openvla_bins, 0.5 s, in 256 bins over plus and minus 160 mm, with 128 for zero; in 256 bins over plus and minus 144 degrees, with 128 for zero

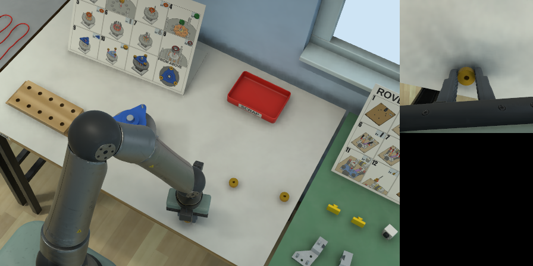R -33 233 1574, -4 51 86, 98 17 -6, 25. Base. Camera 2303, 3 -52 -86

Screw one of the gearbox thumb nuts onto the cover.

122 94 100 128 122 119 1 128 128 128
